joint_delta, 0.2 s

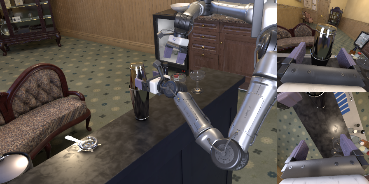R joints 96 34 -94 121 -100 70 -140, 461 -48 263, 24 28 -93, 76 -66 0, 94. L joints 17 33 -29 123 10 -30 29, 538 138 231, 87 -50 0, -50 -87 0, 94. Torso joints 530. Base. Camera 136 1213 734, 35 -83 -44, -94 -34 -9

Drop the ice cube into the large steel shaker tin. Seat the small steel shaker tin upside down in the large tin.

L466525521542501496508500 B500500500
